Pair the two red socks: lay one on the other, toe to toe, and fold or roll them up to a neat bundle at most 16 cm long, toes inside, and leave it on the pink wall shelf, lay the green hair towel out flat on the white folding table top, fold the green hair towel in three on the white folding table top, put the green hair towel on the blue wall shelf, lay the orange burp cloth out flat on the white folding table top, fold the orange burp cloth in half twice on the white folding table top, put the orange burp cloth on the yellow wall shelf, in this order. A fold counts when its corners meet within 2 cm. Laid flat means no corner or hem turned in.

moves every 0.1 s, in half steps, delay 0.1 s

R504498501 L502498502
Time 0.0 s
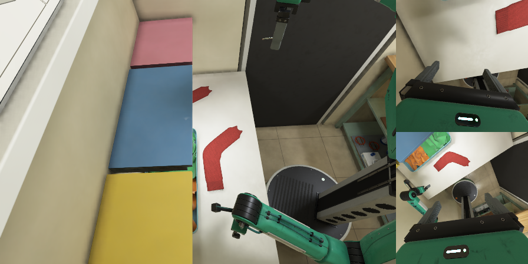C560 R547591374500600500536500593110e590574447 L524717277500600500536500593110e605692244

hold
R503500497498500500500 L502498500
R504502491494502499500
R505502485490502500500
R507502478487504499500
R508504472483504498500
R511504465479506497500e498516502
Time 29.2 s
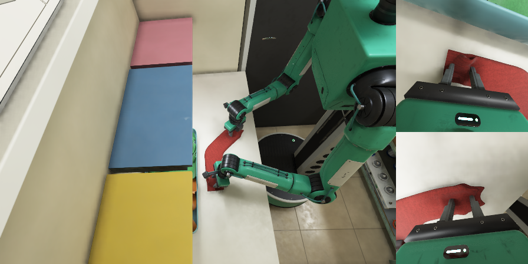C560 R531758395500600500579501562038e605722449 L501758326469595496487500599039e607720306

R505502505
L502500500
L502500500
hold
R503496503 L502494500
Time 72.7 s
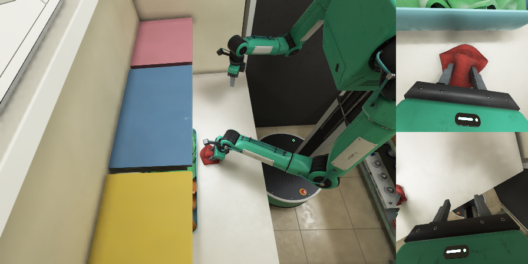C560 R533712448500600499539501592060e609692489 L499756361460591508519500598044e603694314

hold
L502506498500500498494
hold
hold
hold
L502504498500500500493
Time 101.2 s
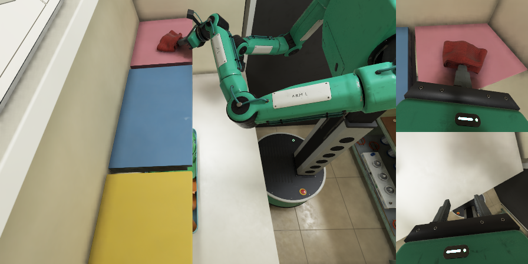C560 R533712449500600498539502592060e609692490 L468654457424554536542500591000e529638347

L546486477
L554482476498500498500
L543486480498500498500
hold
hold
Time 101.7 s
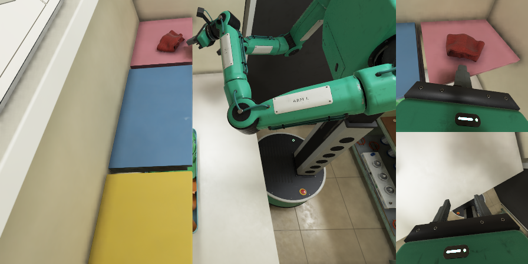C560 R533712448500600499539502592060e609692490 L478651452425556535542500591000e529640343

hold
hold
hold
L503496497
L503496495
L503496495
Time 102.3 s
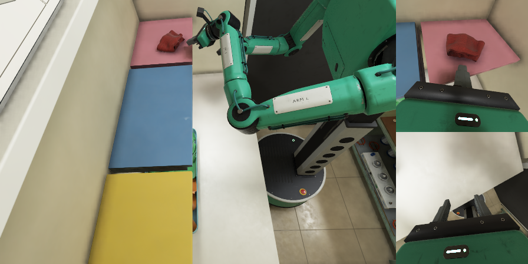C560 R533712448500600498539502592060e609692490 L478651452425556535542500591000e529640343

hold
hold
hold
B499506503
B498520510
B495536518
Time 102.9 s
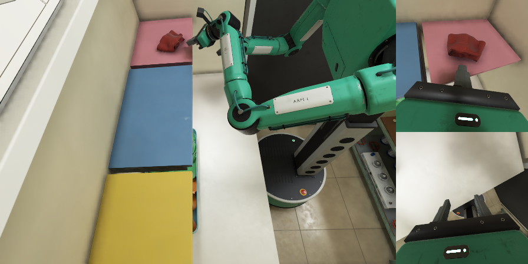C560 R532712447500600498538502592060e609692489 L478651451425556534542501591000e529640342

B494546523
B493548524
B495542521
B496528514
hold
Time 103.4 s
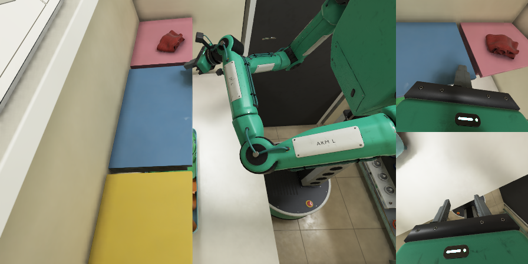C560 R531711414500600499531501595060e604692465 L476651412422556529535499594000e536640312

hold
hold
hold
hold
hold
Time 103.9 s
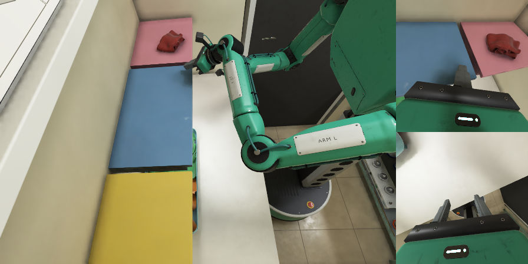C560 R531712415500600498531502595060e604692462 L476651415422556528534500594000e537640309

hold
hold
hold
hold
R500498500500498502505 L504494462500496498514
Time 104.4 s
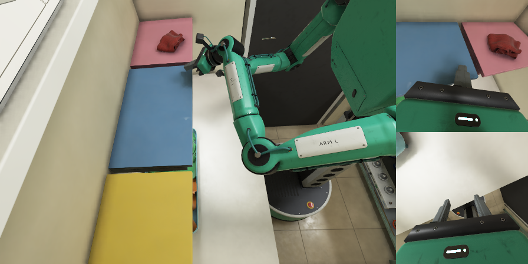C560 R531712415500600498531502595060e604692462 L476651414422556528534500594000e537640309

R498498500503498503503 L504490427499494496510
R496500501503496505500 L504490409499492496500
R497500503503496505500 L508494414499490496505e505498438
R495500505501496506500 L509496420499490496500
R495500507501498506504 L509496422499492494505
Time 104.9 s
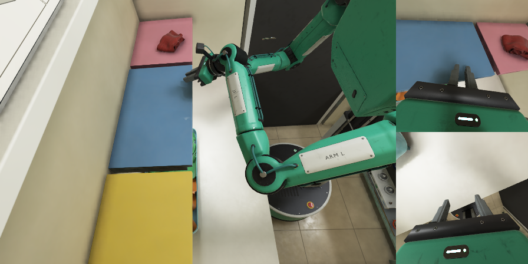C560 R530712415496600500528501596063e604691463 L478650396422559523528500596015e538641297

R495500507501498504500 L510498424499492494500
R497500505503496503500 L512498424497490495505
R497498503503496505500 L516500427496490493500e513496448
R497498503503496505503 L523504429498492490505
R495500505501498506500 L536512431497492488500
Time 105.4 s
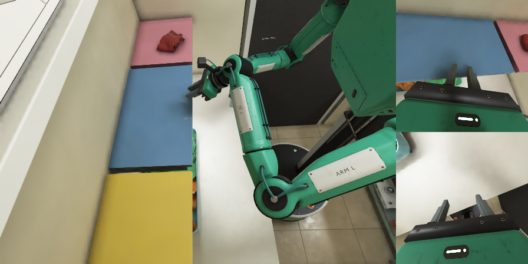C560 R528712417492600502525500597070e604690466 L481650377424563516521500598030e541641282

R495500505501498504500 L548520432497492488505
L559528434497492488500
L565532434497494488505e533514444
L572538435497494488500
L571536441497492488500
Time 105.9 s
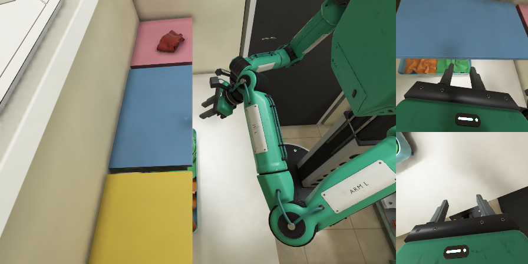C560 R527713418490599502524500597070e604690467 L494656359430571511515500599040e549644268

L547524465
L520508487
hold
R500500502
hold
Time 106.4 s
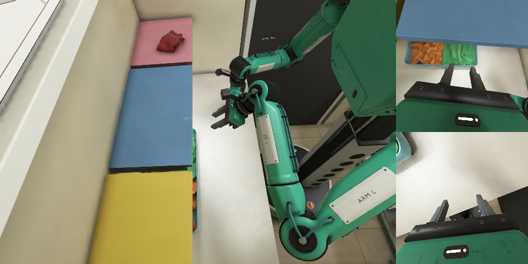C560 R527713418490599502524500597070e604690467 L502661353433574508512500599040e554647261

hold
R504498499
R503498497
hold
hold
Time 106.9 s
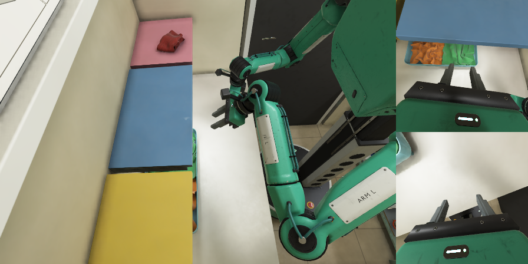C560 R527713417490599502524500597070e604690467 L502661353433574508512500599040e554647261

hold
R502498500500500502500 L502498502e506512507
Le521544520
Le534570533
Le538580543
Le539576549
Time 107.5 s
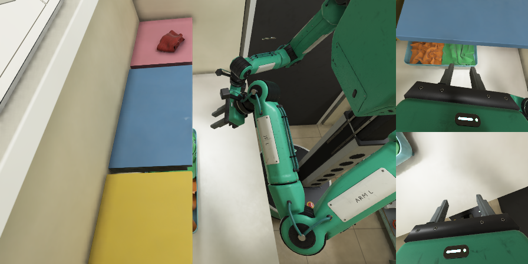C560 R527713417489599503524500597070e604690467 L502661353434574508512500599040e558654265

Le543574554
Le544570558
Le545566564
Le546560568
Le534540550
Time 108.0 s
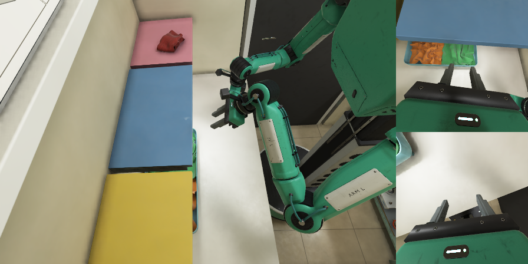C560 R527713417489599503524500597070e604690467 L502661353434574508512500599040e569673279

hold
hold
L502498498
hold
R502498500500498500504 L503502497500500500505
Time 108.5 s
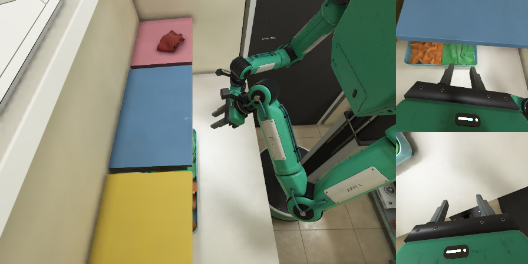C560 R527713417489599503524500597070e604690467 L502661353433574508512500599040e573678285

R488496490501494504500 L511530485499498496500
R470494478500490508508 L518562471500498490505
R461492470501488512500 L518578463499496488500
R458490468501486512503 L514578462499496488505
R459490470501486512500 L511574467499496488500
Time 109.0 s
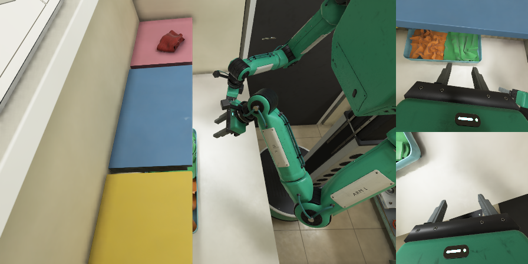C560 R522712414484599502518501598078e600690465 L504671349438578507510500599050e580681281

R459488472501486512504 L508568472499496488505
R461488472501486512500 L507562476497496488500
R461490472501486512504 L504556481497498488510
R461490470501486512500 L500550484500498490500
R461492470501486512504 L495546485500498492510
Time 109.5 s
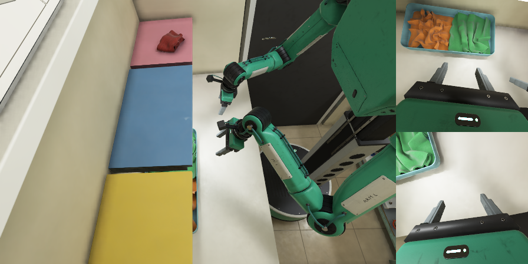C560 R511710406474597500505501600089e592688462 L506689342446584504507500600070e589684276

R459490470499486513500 L487542487498500492500
R461490472499486513503 L479538488498500492510e489494494
R461490472501486512500 L469536489500500492500
R461492472501486512504 L463532490500500492510
R459490472501486512500 L458528495500500492500
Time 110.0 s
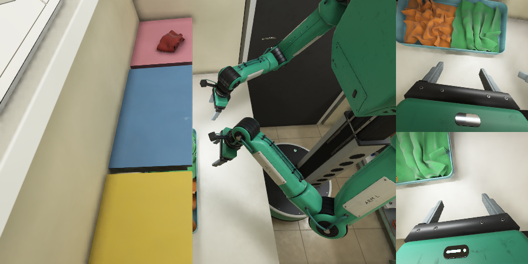C560 R500708398465593497493501600096e585686459 L501700338453588503507500600090e589683274

R461490474501488512500 L458522497498500492500
R476492483500492508500 L471512498
R492496493
hold
hold
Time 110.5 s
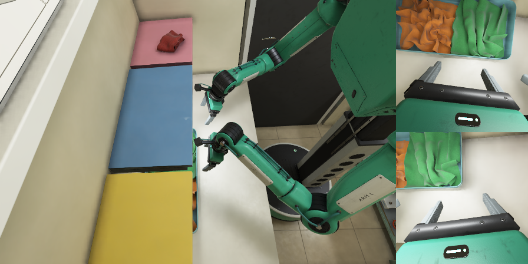C560 R492707393458591494484500599100e581685457 L492706337458591502506500600100e584682277

hold
hold
L500500500
R500500502 L498500502
hold
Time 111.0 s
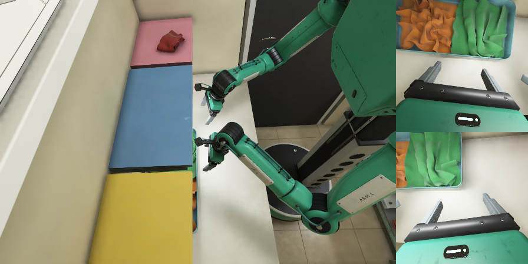C560 R492706393458590493484500599100e581685457 L493706337457590502506500600100e584682277

hold
R502498500
hold
L497506497500500500487
L485520489500498500500
L476534483500496500486
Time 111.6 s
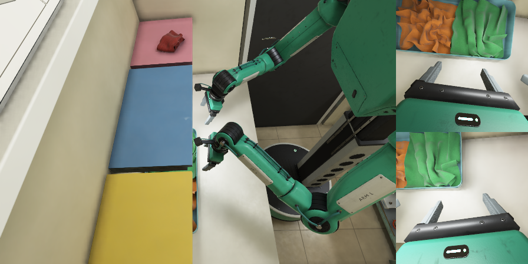C560 R492707393458590493484500599100e581685457 L492706337457590502507500600088e584682278

L473538481500496502500
L476540483500496502487
L478540484500494502500
L479540486500494502487
L479542488500494502500
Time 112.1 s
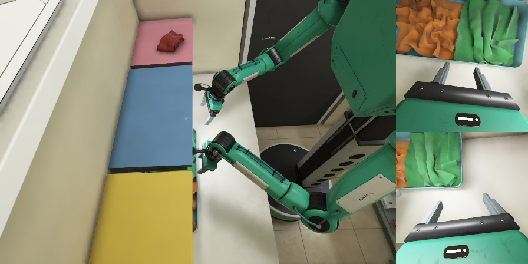C560 R492707393458590493484500599100e581685457 L485717332457590501503500600061e584682278

L479544490500496498495
L482546492500498492500
L482546492501498485495
L484544493500498484500
L487538495500498484500
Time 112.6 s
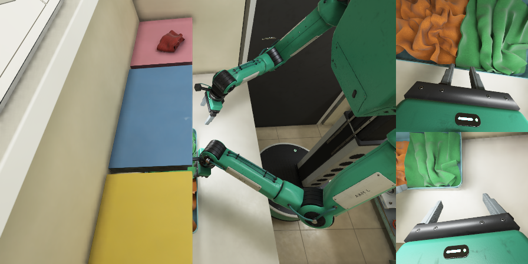C560 R492707393458590493484500599100e581685457 L480729330462592500499500600038e581682282

L493532497498498484500
L496524499499500486500
L498522502501500485500
L498518500500500484500
L498512500500500484500
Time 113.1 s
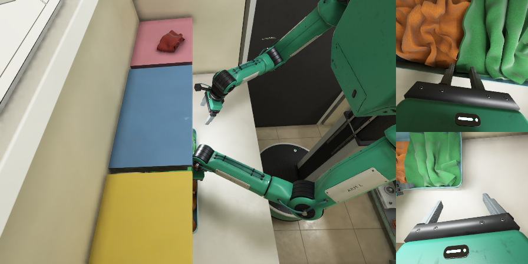C560 R492707393458590493484500599100e581685457 L477738329475597500498500600038e574680288

L500506500499500488500
hold
L504500499500500498500
hold
hold
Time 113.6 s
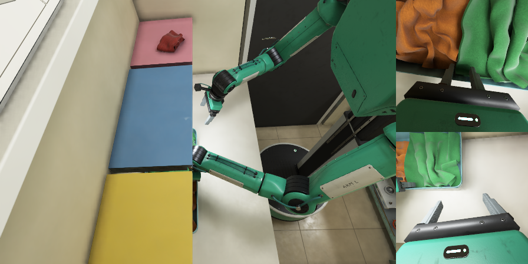C560 R492707393458590493484500599100e581685457 L476740329484599500498500600038e570678291

hold
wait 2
L502506502
L502516502
L502514500
L502504500
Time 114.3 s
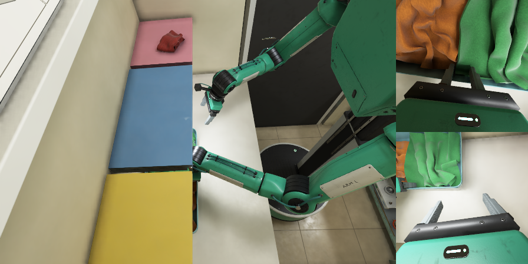C560 R492707393458590493484500599100e581685457 L477742329484599500498500600038e570678291

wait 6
L504500499
L504502499
hold
L502502502
L502500502
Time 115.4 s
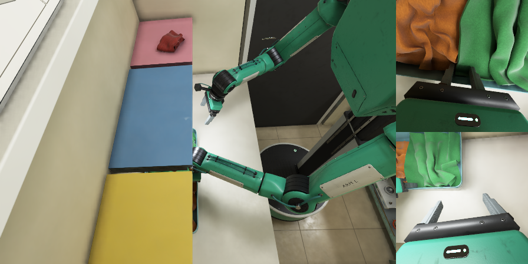C560 R492707393458590493484500599100e581685457 L477743329484599500498500600038e570678291

hold
hold
L502500500
L504504499
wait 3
L503500497500500500495
L503500497500500500490
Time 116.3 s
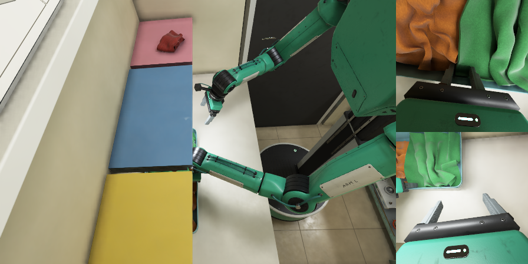C560 R492707393458590493484500599100e581685457 L477743329484599500498500600038e570678292

L503500495500500500490
L503500493500500500497
L503500493
L503500493500500500495
L502500491
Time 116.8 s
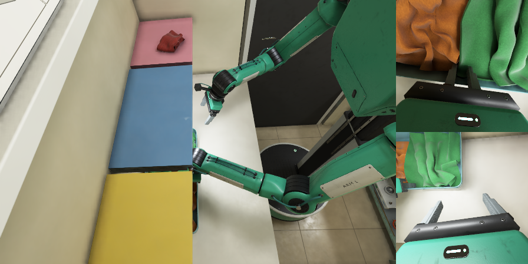C560 R492707393458590493484500599100e581685457 L477743328484599500498500600020e570678291

L502500491498500500496
L502500491
L503500493500500500495
L503500493
L503500493500498500497
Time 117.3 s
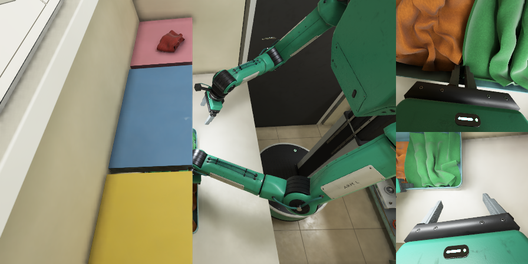C560 R492707393458590493484500599100e581685457 L477743327484599500499499600012e571678290

L502498491
L502496491498500500497
L503494493
L501492496
L502490498
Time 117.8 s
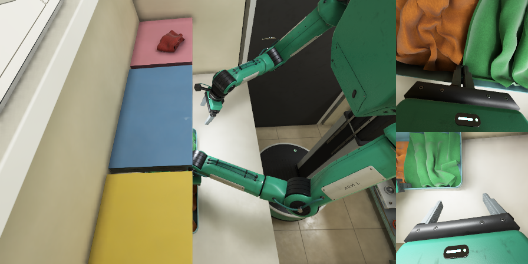C560 R492707393458590493484500599100e581685457 L477743325484599500498500600006e571678289

L502488500
L502488502501500504490
L502486502500500510500
L505482503501500512500
L505478503501500512500
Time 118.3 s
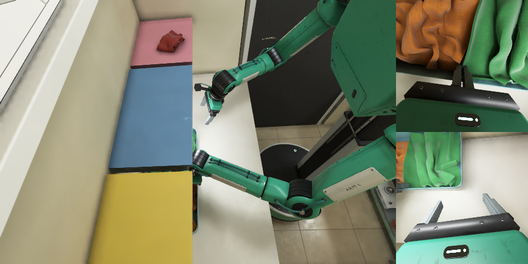C560 R492707393458591493484500599100e581685457 L477740325480598500498500600004e572679288

L505474503500500510500e509500484
L505474505498500511500
hold
hold
L502496500
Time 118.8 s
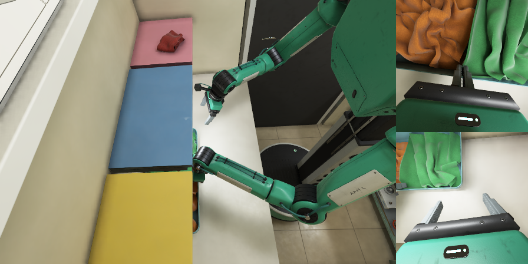C560 R492707393458590493484500599100e581685457 L477735326473596499498500600004e576680284

hold
hold
L510480500500500508500
L518462498501500514500
L523454495500500518500
